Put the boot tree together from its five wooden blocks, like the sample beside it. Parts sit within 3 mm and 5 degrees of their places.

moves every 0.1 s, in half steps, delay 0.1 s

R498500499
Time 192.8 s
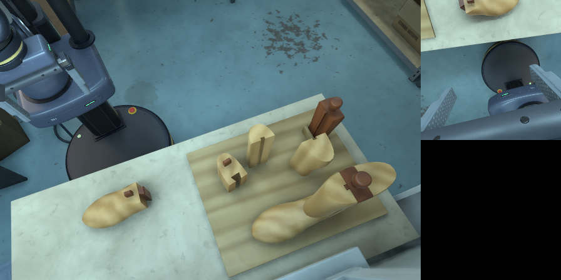C563 R421606324500600500412500453110e364528383

B501503500
B502510500
B504521500
B507531500
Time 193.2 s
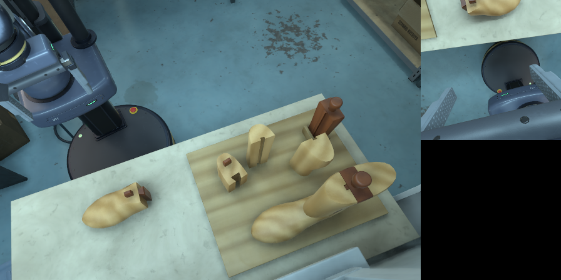C563 R423606324500600500412500453110e366528384

R503500502 B509541500
B510549500
B511556499
B513561499
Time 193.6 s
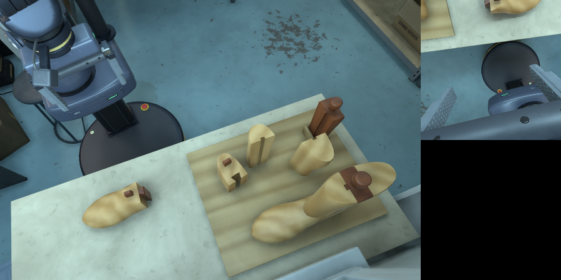C563 R442606330500600500412500453110e382528388

B514564500
B514565500
B514567500
B514565500
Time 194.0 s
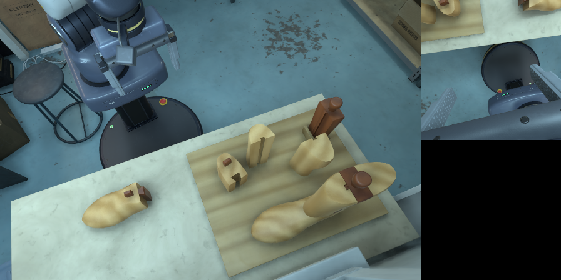C563 R469606338500600500412500453110e408528396

B513561500
B512556499
B511550499
B509542500
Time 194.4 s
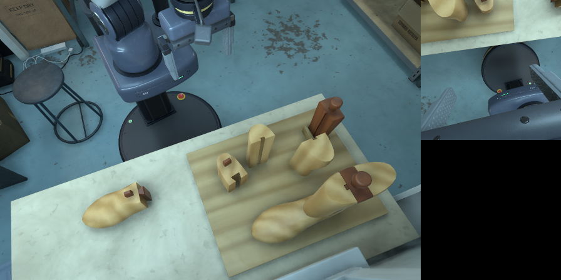C563 R495606345500600500412500453110e435528404

B507533500
B505523500
B502512500
hold
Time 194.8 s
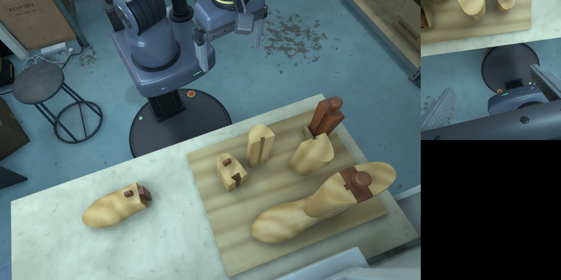C563 R507606349500600500412500453110e449528408

hold
hold
hold
R499502497500496500460
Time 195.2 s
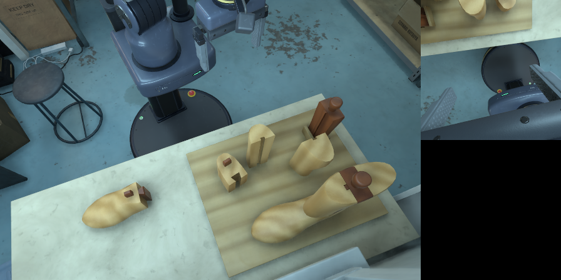C563 R507606349500600500412500453110e450528409

R497504494500492500460
R496510486500486500460
R496514482500478500460
R497518477500472500460
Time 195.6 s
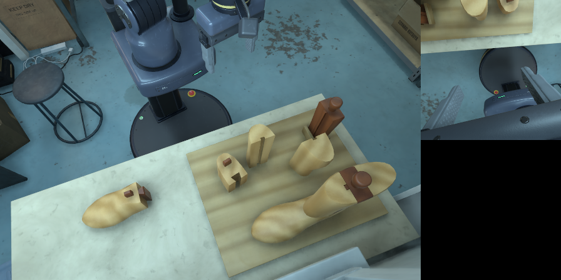C563 R507608347500600500416500446082e451528408

R496520475500470500462
R497520473500468500500
R498520471500468500500
R497522473500468500500
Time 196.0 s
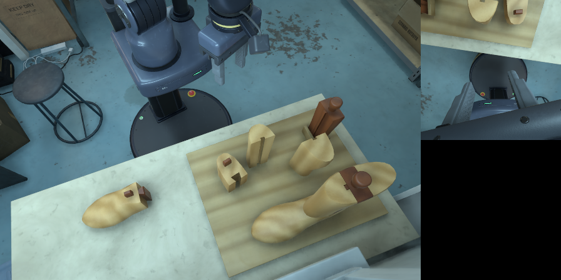C563 R506612342500600501431500428046e454529404

R496522475498468499500
R496522475498468499500
R497520473500468500500
R495520472500466500500
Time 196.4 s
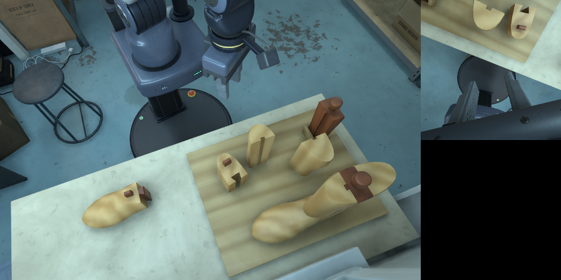C563 R506617336500600500451500413040e457530399

R496520475500466500500
R496522475500468500500
R497522473500468500500
R497520473498468499500
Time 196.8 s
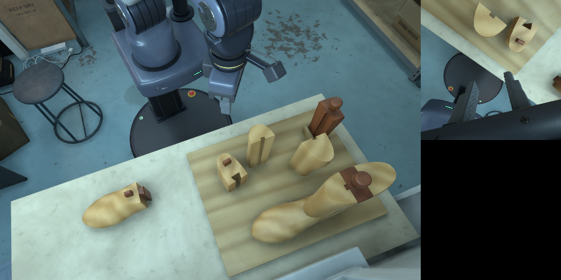C563 R505622330500600501474501403040e460531394

R497520473498468499500
R497520473500468500500
R497522473500468500500
R497522473500468500500
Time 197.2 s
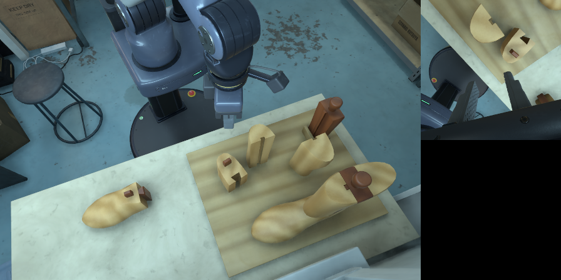C563 R504627324500600501498501400040e462532388

R494520474500468500500
R496520475498468499500
R496522475498468499500
R497520473500468500500
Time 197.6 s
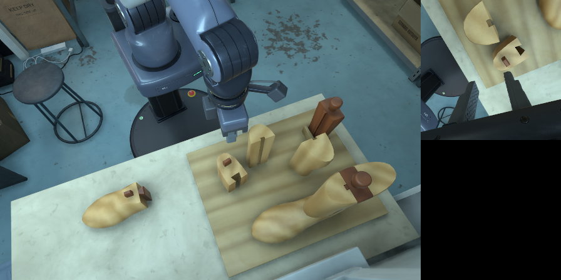C563 R504631318500600500523500403040e465534383

R497520473500468500500
R497518477500470500500
R495514481500476500500
R496510486498484499500
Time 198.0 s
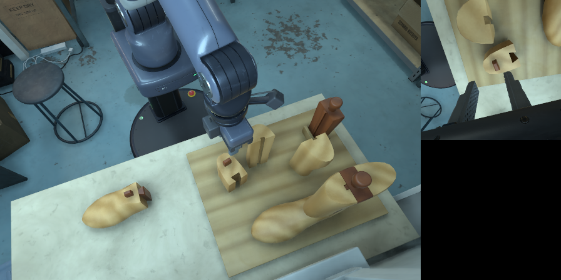C563 R503636313500600501544501410040e467537377

R498506492498488499500
hold
R498500499
hold
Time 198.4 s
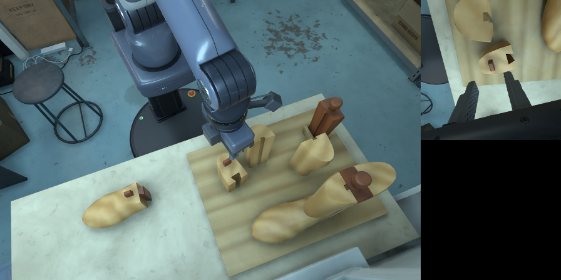C563 R503637311500600500551500414040e467538375

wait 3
R498498503
hold
R497498501
hold
hold
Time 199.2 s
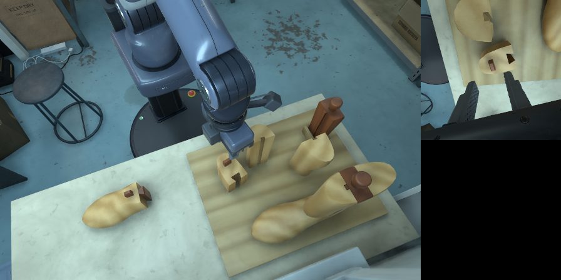C563 R503637311500600500550500414040e467538376

hold
R499504502500500500490
R499512502
R499524502
R497532501
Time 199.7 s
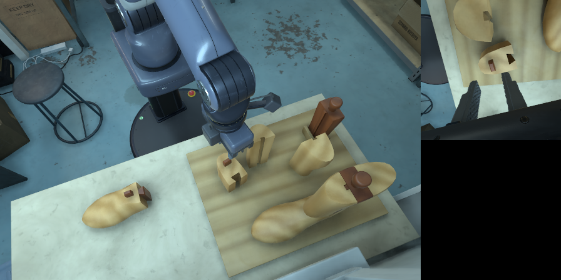C563 R503638311500600500550500414030e467538375

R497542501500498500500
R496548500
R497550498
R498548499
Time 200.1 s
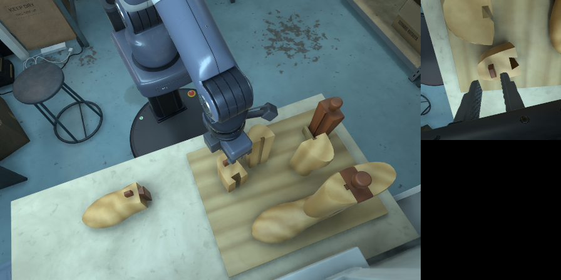C563 R502647311500600501551501414030e469540371

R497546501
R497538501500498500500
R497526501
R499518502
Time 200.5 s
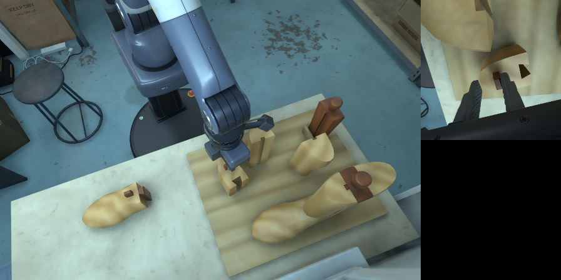C563 R502657311500600500552500414030e472543367

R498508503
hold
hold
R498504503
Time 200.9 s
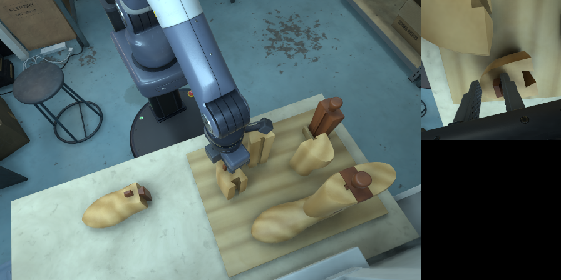C563 R502659310500600500552500415030e472544366

R497504501
R496502500
R497500498
R497500494
R498498492
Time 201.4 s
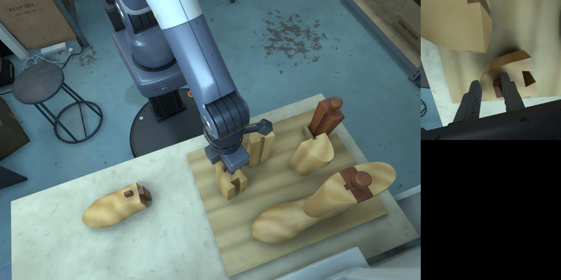C563 R502659310500600500552500415030e472544365

R496494491
R496494491
R497496489
R497496489
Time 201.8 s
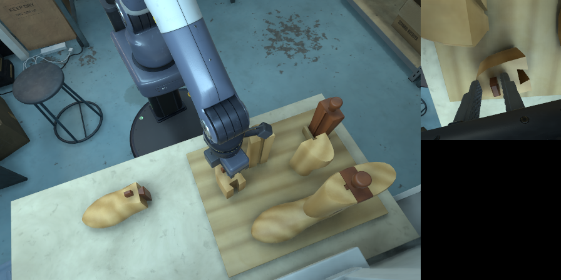C563 R501658308500600501552501415030e472545364

R496496491
R495496493
hold
R498498499
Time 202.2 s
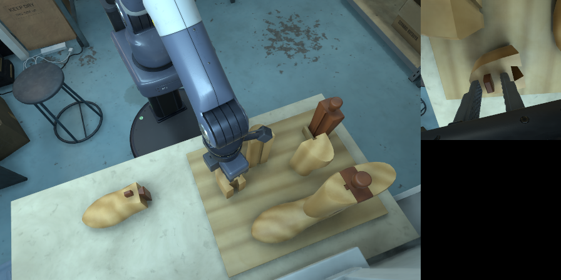C563 R501658305500600501552501415030e472545363

R498498499
hold
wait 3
R501500503
R500502504
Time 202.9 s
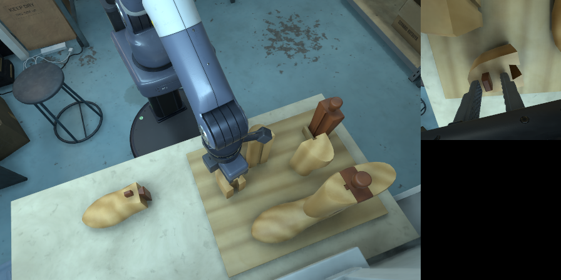C563 R501658305500600501552501415030e472546363

R499502506
R499502506500502500500
R500504504
R500504504
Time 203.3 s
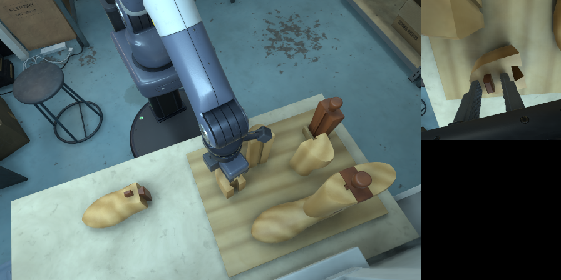C563 R501658306500600501552501414030e472545363

hold
hold
hold
R499498502500500500470
hold
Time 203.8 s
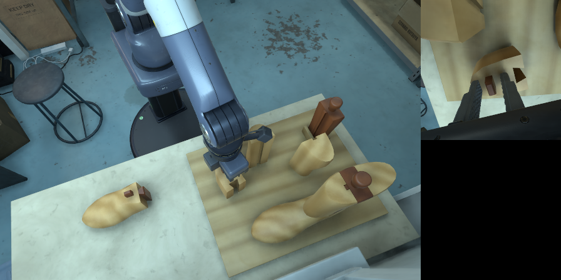C563 R501659306500600501551501414030e472546363

hold
R497500501
hold
hold
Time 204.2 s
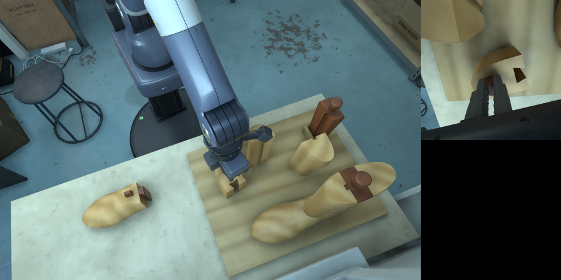C563 R501659306500600501551501414010e472546363

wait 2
R497496501
R497490501
R498480499
R497472501500502500500
R496468500500506500500
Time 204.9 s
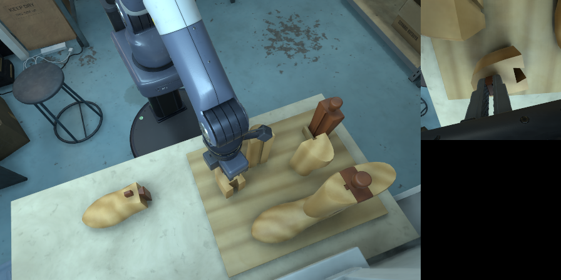C563 R501657306500600501551501414009e472545364

R491466500498512499500
R483472497498522499500
R477476496500530500500
R472482496500534500500
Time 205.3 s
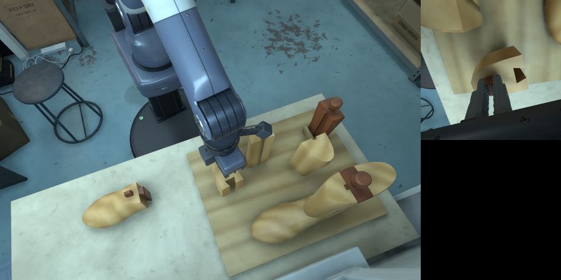C563 R499651306500600500542500409009e469542367

R471484495500536500500
R470484497500536500500
R470484497500536500500
R471486498500536500500
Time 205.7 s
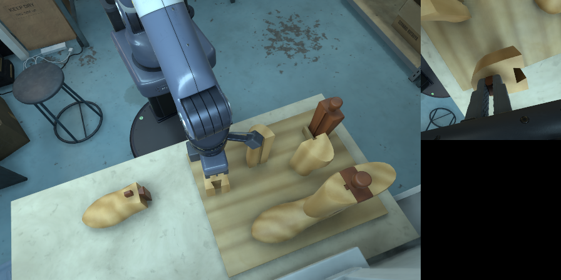C563 R493648305500600501517501402009e466541368

R471486498500536500500
R471484495500536500500
R471484495500536500500
R471486495500536500500
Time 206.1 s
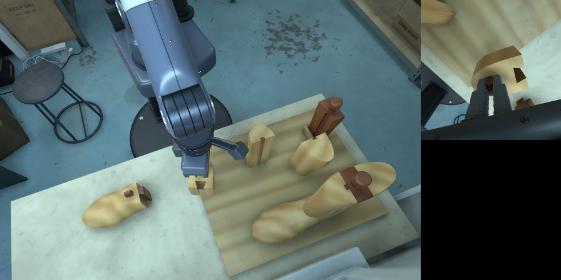C563 R488645304500600501490501401009e463540369

R471486498499536502500
R471484498499536502500
R471484498500536500500
R471488495500538500500
